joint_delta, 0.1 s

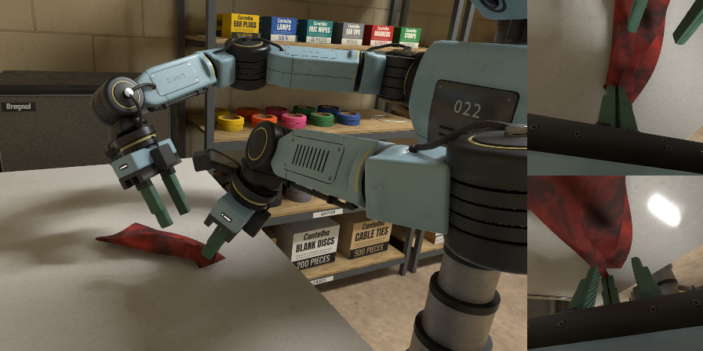R joints 93 34 -107 63 -52 88 -111, 502 -216 64, -35 36 -87, -71 -70 0, 46. L joints 85 4 -98 89 -116 60 -133, 462 -132 33, 33 -35 -87, -72 -69 1, 2. Torso joints 306. Camera 643 406 370, -42 -84 -34, -90 42 6

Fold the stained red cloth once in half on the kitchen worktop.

R466525514531535502498500 L500500500500500500500503
